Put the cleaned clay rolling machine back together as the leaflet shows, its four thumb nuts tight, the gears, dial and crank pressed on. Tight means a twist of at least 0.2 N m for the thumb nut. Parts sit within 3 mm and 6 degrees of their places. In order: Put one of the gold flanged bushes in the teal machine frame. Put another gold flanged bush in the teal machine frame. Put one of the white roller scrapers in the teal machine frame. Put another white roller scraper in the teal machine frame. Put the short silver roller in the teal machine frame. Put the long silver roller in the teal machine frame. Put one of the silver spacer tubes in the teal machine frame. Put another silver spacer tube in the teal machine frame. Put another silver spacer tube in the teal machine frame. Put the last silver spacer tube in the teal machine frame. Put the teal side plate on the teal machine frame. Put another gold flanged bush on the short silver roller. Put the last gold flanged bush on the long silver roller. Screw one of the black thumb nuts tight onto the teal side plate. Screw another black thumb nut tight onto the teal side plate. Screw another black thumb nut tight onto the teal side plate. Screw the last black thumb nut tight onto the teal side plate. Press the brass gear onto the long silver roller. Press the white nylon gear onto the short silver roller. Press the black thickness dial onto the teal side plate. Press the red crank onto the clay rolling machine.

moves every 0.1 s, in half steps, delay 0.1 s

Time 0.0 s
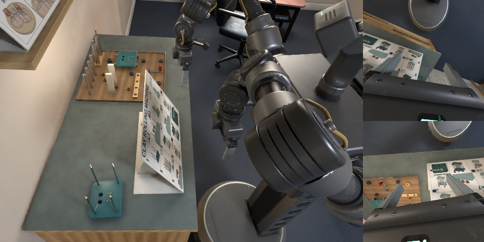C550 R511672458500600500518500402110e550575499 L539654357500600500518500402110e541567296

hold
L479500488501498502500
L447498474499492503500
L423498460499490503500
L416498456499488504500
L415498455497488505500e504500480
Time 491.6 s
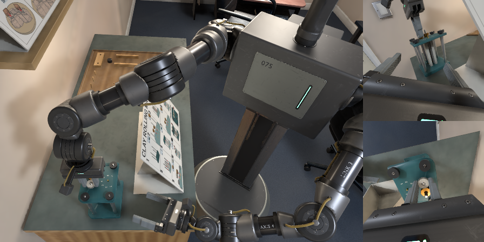C550 R440688336499600500400499495026e492598364 L479699324405500530526550583110e603670305

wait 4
R500514500
hold
hold
R499508502
R499504502
R500500500
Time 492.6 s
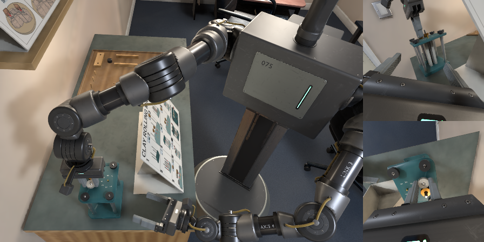C550 R439688336499600499400499495026e493598364 L479699324405500530526550583110e603670305

R500494500
hold
hold
hold
R500502500
R500504500500500500515
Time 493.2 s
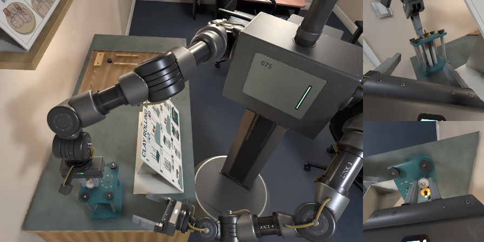C550 R439688336499600500400499495026e493598364 L479699324405500530526550583110e603670305

R500504500
hold
hold
hold
hold
R502492501
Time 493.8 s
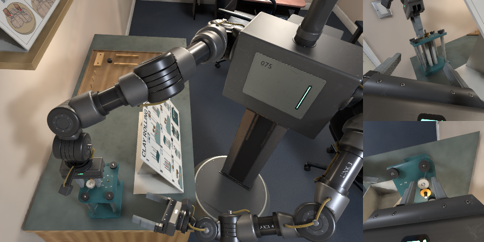C550 R439689336499600500400499495041e492598364 L479699324405500530526550583110e603670305

R502484501
R500466500
R500456504
R502454529
R505464559
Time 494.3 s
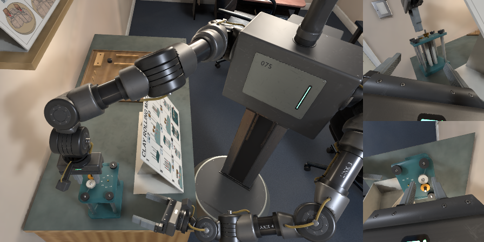C550 R439682337499600500400499494041e493594365 L479699324405500531526550583110e603670305

R505480579500506500500
R503496589501512498500
R503506593501524498500
R501508592501534498500
R504506591502540501500
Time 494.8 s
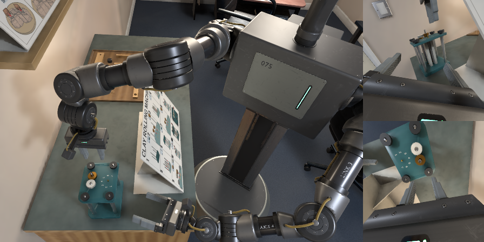C550 R440679358500600499400500507041e498588364 L479699324405500531526550583110e603670305

R504504589502542501500
R507504588500542500500e488484512
R506504590500542500500
R504506589501540498500
R504508591503540499500
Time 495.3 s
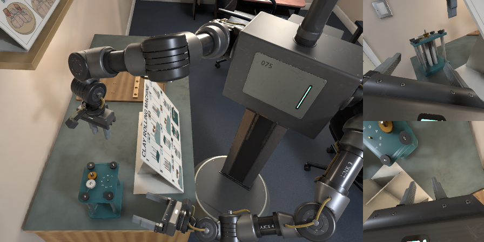C550 R441680381499600499409500542041e496585366 L479699324405500531526550583110e603670305

R503506593502540501500
R504506591500540500500
R503504589500540500500e461490533
R504504589501542498500
R504504589501542498500
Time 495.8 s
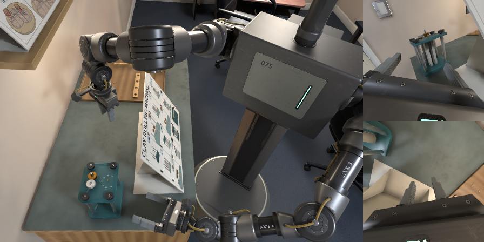C550 R442682404499600499430500572041e488583373 L479699324405500531526550583110e603670305

R504504591500540500500
R502506590502540501500
R500508590502540501500
R495512590500540500500
R491514590500540500500
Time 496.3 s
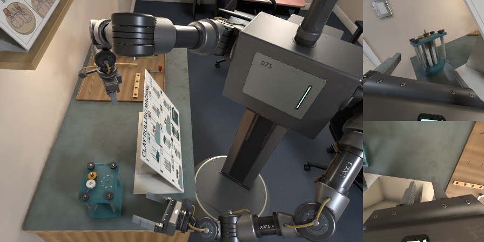C550 R442683428499600500461500592041e476583384 L479699324405500531526550583110e603670305

R489518589501540498500e446508568
R487518588501542498500
R487518588500540500500
R488516587502540501500
R487516588502540501500
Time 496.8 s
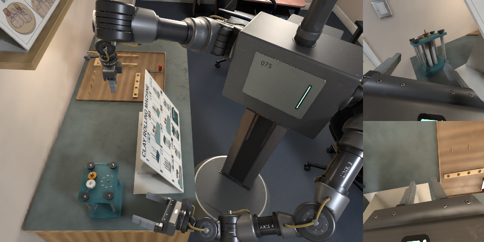C550 R439688451500600500496500600041e462585401 L479699324405500530526550583110e603670305

R485516588500540500500
R485518588499540502500
R487518588500542500500
R487516588500542500500
R487516588502540501500
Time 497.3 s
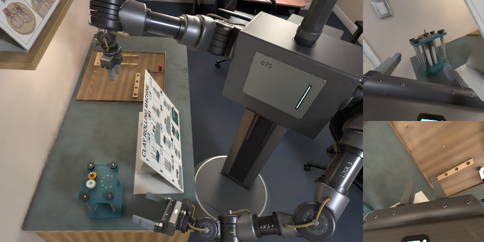C550 R435692473500600500533500595041e453589422 L479699324405500531526550583110e603670305

R489516589502540501500
R488518587500540500500
R487518588499542502500
R487518588499540502500
R487516588502540501500
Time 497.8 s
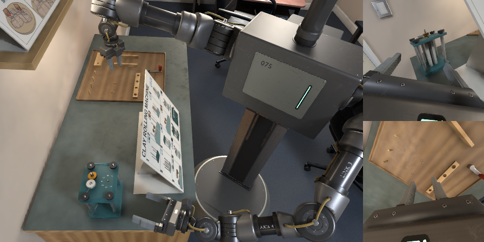C550 R432697496500600499564500576041e449593445 L479699324405500531526550583110e603670305

R488518587502540501500
R481520583500540500500
R474522583500540500500
R468524582502542501500
R463526580502542501500
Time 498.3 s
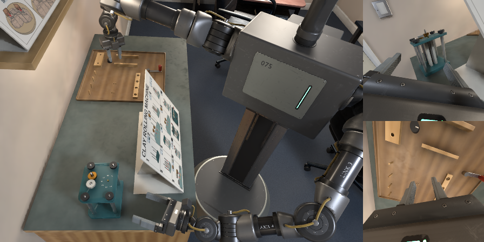C550 R427702518501600500587500549041e451599468 L479699324405500530526550583110e603670305

R459528574499540502500
R458528571499538502500
R469522556501530503500
R478514540502522501500
R483508530502516501500
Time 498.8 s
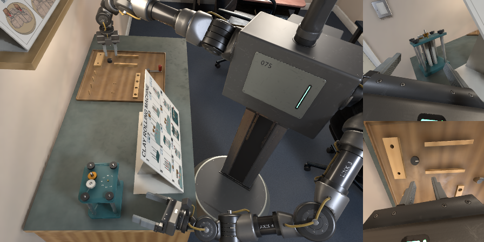C550 R417709535500600500598500518041e459612491 L479699324405500531526550582110e603670305

R480516515498512499500
R481518518498512499500e550594559
R485524535501514503500
R486538551505516504500
R487556529501512503500
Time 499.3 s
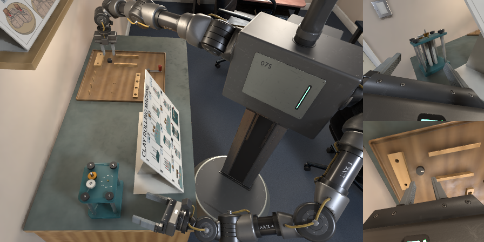C550 R413714542500600500600500506041e469631504 L479699324405500530526550582110e603670305

R494558508e500548485
R497548501500500500500e495532482
R500536500
R500522500
hold
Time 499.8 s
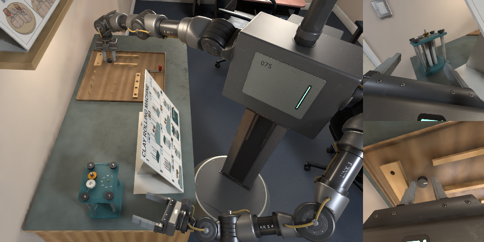C550 R412726545500600499600500502041e470643502 L479699324405500531526550583110e603670305

hold
R498498499
hold
hold
R497498501
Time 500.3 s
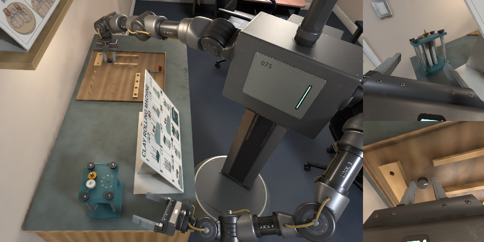C550 R412727545500600500600500502041e470644502 L479699324405500530526550583110e603670305

R496498498500500500460
R496500498
hold
hold
hold
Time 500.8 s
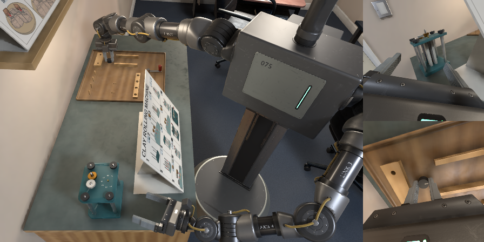C550 R411726544500600500600500502026e470646501 L479699324405500530526550583110e603670305

hold
R500494500e498480505
R502484501
R501466503
R500454500
R504442491500496500500e497446512
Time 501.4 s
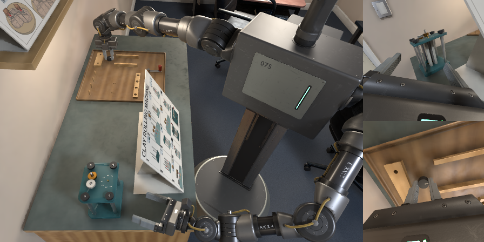C550 R411722545500600500600500502026e469639502 L479699324405500531526550583110e603670305

R510438482500490500500
R520448465500480500500
R532464446498472499500
R541470431496466498500
R543470427499462497500e433432385
